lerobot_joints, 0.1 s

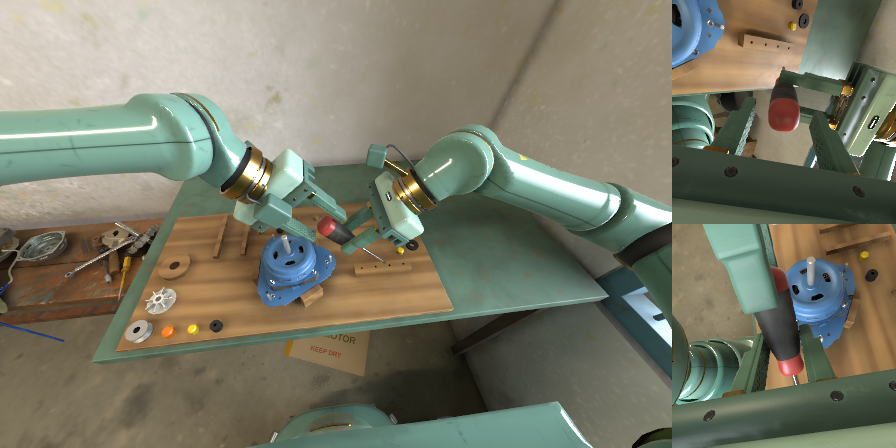R joints 74 49 -64 125 -105 73 -41, 402 -56 205, -1 71 -71, 100 1 0, 31. L joints 109 37 -93 122 117 -55 98, 400 -15 250, 1 -66 -75, 1 -75 66, 56. Torso joints 290. Base. Camera 164 -9 522, 65 -7 -75, -11 -99 0
{"right_j1.pos": 73.8, "right_j2.pos": 48.8, "right_j3.pos": -63.5, "right_j4.pos": 125.3, "right_j5.pos": -104.9, "right_j6.pos": 73.4, "right_j7.pos": -41.4, "right_grip.pos": 28, "left_j1.pos": 109.2, "left_j2.pos": 36.9, "left_j3.pos": -93.3, "left_j4.pos": 121.7, "left_j5.pos": 117.2, "left_j6.pos": -55.0, "left_j7.pos": 97.7, "left_grip.pos": 51, "t1.pos": 289.7, "forward.pos": 0.0, "left.pos": 0.0, "turn_left.pos": 0.0}

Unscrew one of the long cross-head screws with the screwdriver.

{"right_j1.pos": 73.7, "right_j2.pos": 48.8, "right_j3.pos": -63.5, "right_j4.pos": 125.3, "right_j5.pos": -104.9, "right_j6.pos": 73.3, "right_j7.pos": -41.4, "right_grip.pos": 20, "left_j1.pos": 107.0, "left_j2.pos": 33.5, "left_j3.pos": -95.0, "left_j4.pos": 120.6, "left_j5.pos": 111.0, "left_j6.pos": -52.2, "left_j7.pos": 100.2, "left_grip.pos": 51, "t1.pos": 289.8, "forward.pos": 0.2, "left.pos": -0.2, "turn_left.pos": 0.0}
